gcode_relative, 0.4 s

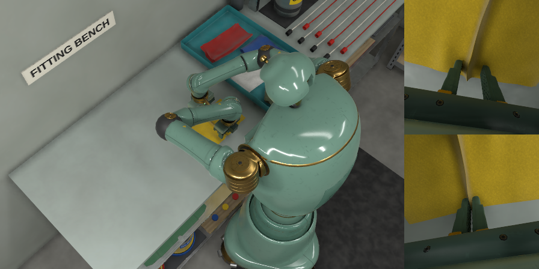R 499 -10 775, -16 0 -99, 1 100 0, 5. L 379 -10 775, 9 0 -100, -1 -100 0, 32. Base. Camera -157 711 2330, 33 -36 -87, -73 -69 1

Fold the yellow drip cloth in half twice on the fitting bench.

T1 G91 G1 X1.1 Y-0.9 Z-1.1 A0.0 B0.0 C0.0 S6.5
T2 G91 G1 X-0.3 Y0.6 Z0.0 A-0.2 B0.0 C0.0 S26.5
